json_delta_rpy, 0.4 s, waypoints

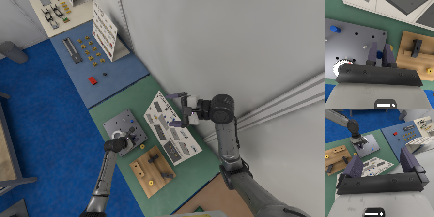R 391 -53 515, 23 85 -47, 85 6 52, 94. L 362 162 117, 31 -50 -81, -85 -53 1, 17. Base. Camera 216 -4 990, 36 -3 -93, -8 -100 0

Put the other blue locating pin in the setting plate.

{"right": {"position": {"x": 0.1, "y": -0.1, "z": 0.1}}, "left": {"position": {"x": 80.5, "y": 1.4, "z": -23.6}, "rotation": {"roll": 0.0, "pitch": 0.1, "yaw": 3.5}, "grip": 0.00}, "base": {"forward": -0.2, "left": -0.1, "turn_left": 0.0}}
